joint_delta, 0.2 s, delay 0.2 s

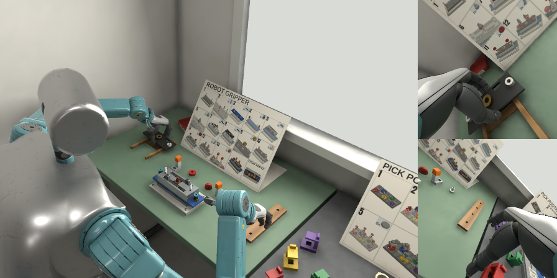R joints 36 35 -14 130 30 -105 33, 488 -255 108, 0 0 -100, 100 0 0, 96, tips 15 -12 123, 21 106 124, 4 106 125. L joints 77 56 -75 81 51 -53 37, 638 400 33, 1 11 -99, -100 -7 -2, 53, tips 15 -13 124, 21 -80 125, 5 -81 125. Torso joints 231. Base. Camera -135 -732 970, 56 60 -57, 74 -67 3

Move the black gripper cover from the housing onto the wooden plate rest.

L492502509484534519489485t501479497i499514498m499507499 B500500500
